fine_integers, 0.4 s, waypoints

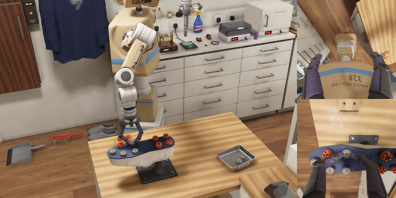R 79 -705 985, 0 0 -100, 92 39 0, 17, tips 0 -16 145, 0 17 145. L 283 -27 1268, 0 0 -100, 0 -100 0, 126, tips 0 75 146, 0 -74 147. Base. Camera 361 -1873 1880, -14 86 -50, 99 14 -4
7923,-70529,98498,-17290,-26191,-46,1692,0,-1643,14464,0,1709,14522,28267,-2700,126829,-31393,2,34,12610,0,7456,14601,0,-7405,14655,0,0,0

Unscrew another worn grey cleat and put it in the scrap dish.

7922,-70526,98304,-16473,-26695,-59,295,0,909,13180,0,-1930,12429,28267,-2755,126830,-31399,2,19,12610,0,7457,14601,0,-7405,14655,38,10,-2
